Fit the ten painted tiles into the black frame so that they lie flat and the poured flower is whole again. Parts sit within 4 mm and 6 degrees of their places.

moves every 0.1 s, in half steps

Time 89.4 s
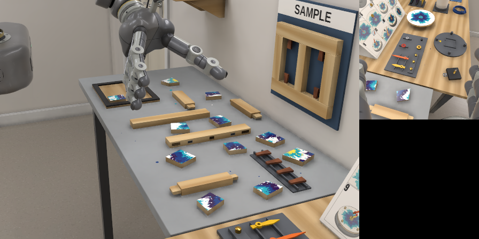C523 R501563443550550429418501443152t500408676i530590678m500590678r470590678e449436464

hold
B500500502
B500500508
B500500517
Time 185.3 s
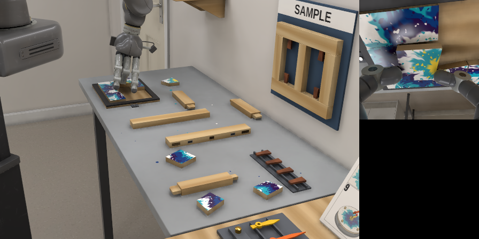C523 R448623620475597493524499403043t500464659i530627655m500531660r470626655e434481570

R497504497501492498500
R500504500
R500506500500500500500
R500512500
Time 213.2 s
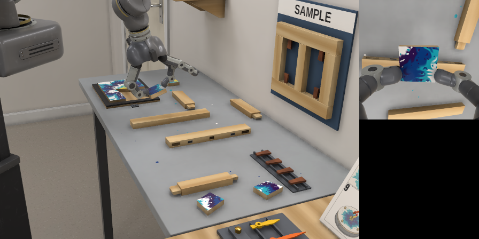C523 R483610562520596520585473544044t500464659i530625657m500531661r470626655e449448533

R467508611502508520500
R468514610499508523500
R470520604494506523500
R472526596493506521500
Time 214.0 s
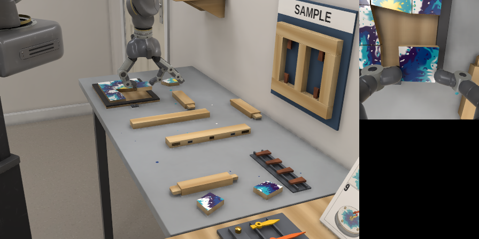C523 R471621600496599512593499537044t500464659i530625657m500531661r470626655e457466547

R499514504
R500502500
hold
hold
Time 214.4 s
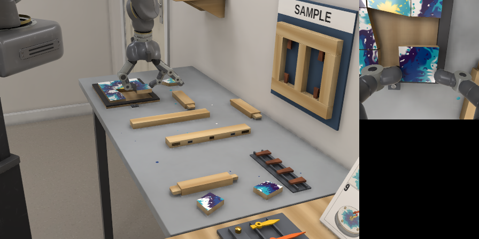C523 R471623601496599513593499537044t500464659i530625657m500531661r470626655e458467548

R502504501499500497500
R503506499
R500506500498498499500
R500504500
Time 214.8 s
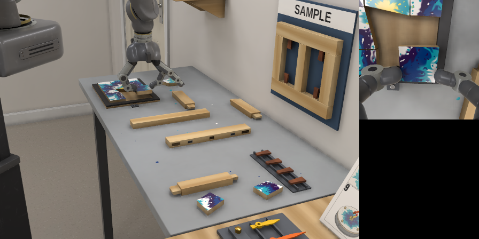C523 R471624601497599512593498537044t500464659i530625657m500531661r470626655e457468549

R500506500
R500510500
R500514500
R502516501
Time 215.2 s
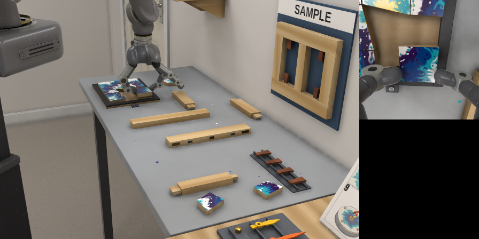C523 R471626601497599511593498538044t500464659i530625657m500531661r470626655e457470550

R503510499
R503502497
hold
hold
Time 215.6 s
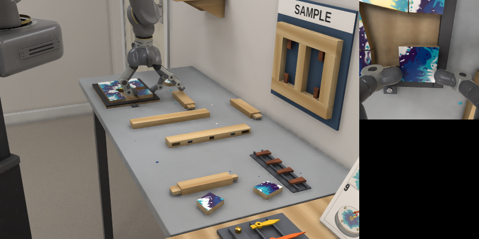C523 R471627600497599511593498538044t500464659i530625657m500531661r470626655e458470551

hold
Rt500506498i500502498m500491497r500500501
R500500500t500499500i500501500m500499500r500501500
Rt500499502i500499500m500501500r500499500
Rt500497505i500499500m500503500r500500499
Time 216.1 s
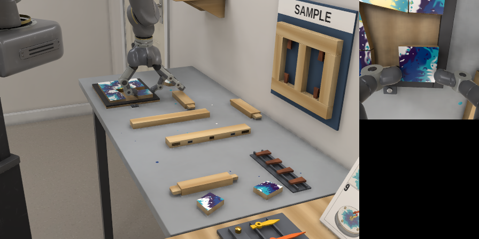C523 R471627600497599511593498538045t500463660i530624657m500531661r470627655e458471551

Ri500500501m500504500r500499500
Rt500499500i500501500m500505502r500501499
Rt500501497m500503502r500502498
Rt500501497
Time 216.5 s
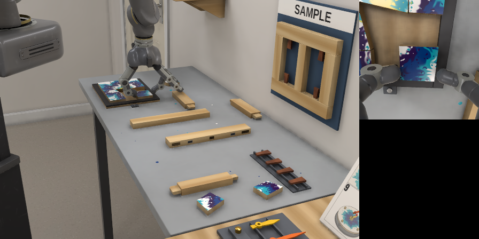C523 R471627600497599511593498538051t500462662i530625657m500536662r470621660e458471551

hold
Rr500503497
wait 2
R500492500r500503497
R500486500
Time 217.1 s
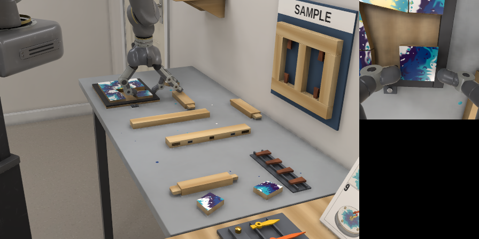C523 R471627600497599511593498538051t500462661i530625657m500536663r470619662e458470550

R500490500r500503497
Rr500506494
hold
hold
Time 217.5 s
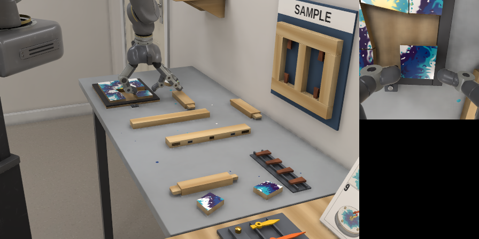C523 R472625600497599511593498538051t500462660i530625657m500536663r470619662e457469550

R503488492t500501499m500498499r500506495
R506476481t500503499i500498502m500494499r500504497
R511470459501500498500t500501499i500500499m500498499r500505496
R514472437504500495500t500500499m500500499r500503497
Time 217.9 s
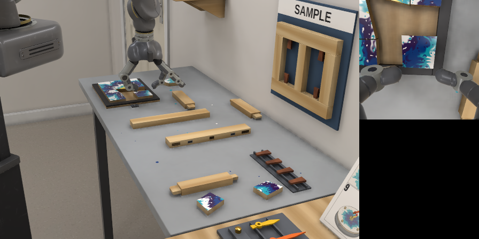C523 R473621596498599512593498538046t500464660i530623658m500533662r470623659e457465546

R521474416507498492500i500502498m500502499
R527476399508496488500i500505496r500502498
R531480388507496485500i500505496r500504497
R530486384503496484500i500503497
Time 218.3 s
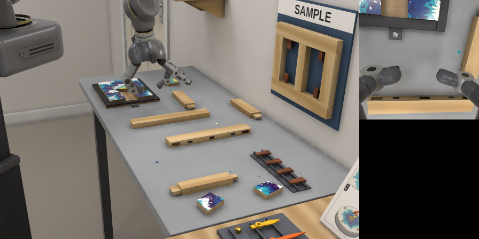C523 R479616574507598518591487539049t500463659i530624657m500535661r470623659e458455534

R529490385501496484500r500502498
R529490385499496483500i500501499
R530492384495496484500i500503497
R530494384492496485500
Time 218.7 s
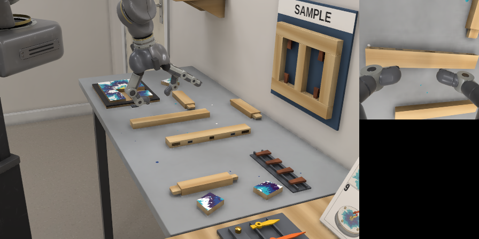C523 R486613548519597518587475543049t500463659i530623659m500535661r470625657e458450526

R532494384490498486500i500503497e500496494
R532496384489498488500e504500495
R532498384489496490500e513504485
R532498384486496491500e521506475
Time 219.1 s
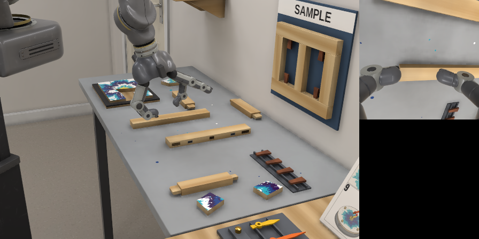C523 R494612522527595513583470547049t500463659i530622659m500535661r470625657e460449522

R534500383487496496500e530504461
R534500385487496500500
R531500392491496503500
R529502400494496506500
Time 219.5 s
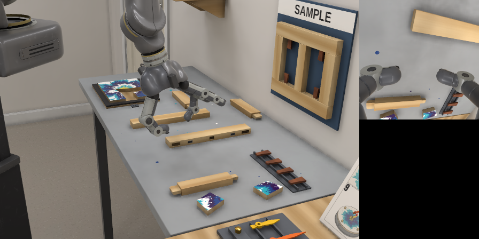C523 R501612497528596506581474553049t500463659i530622659m500535661r470625657e467450510

R524502415497496508500
R521500437499498508500e513500428
R516500451500498506500e509502446
R513502456500498506500e508502444
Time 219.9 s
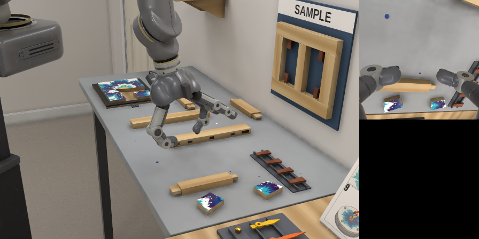C523 R505613482522597505581478555049t500463659i530622659m500535661r470625657e471450493

R513502454502498507500e504502436
R516502453503498505500e502506442
R514502458504496506500e507510466
R510502463506496506500e513514494
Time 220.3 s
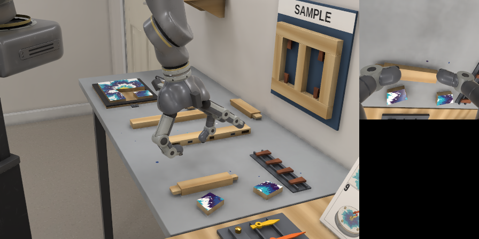C523 R509613472518598507581481556049t500463659i530622659m500535661r470625657e473451482

R510504463504498508500e517516506
R512504464504498508500
R511502461504498506500
R518506440510496509500
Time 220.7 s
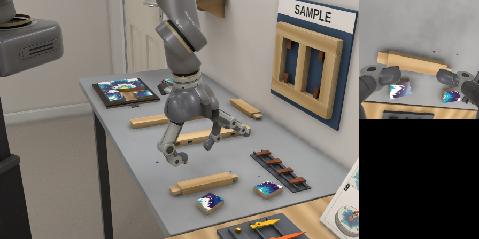C523 R511614464512599511580483557049t500463659i530622659m500535661r470625657e476455482

R526512414518494516500
R528516410520494517500
R521516423518494514500
R514518446512496508500
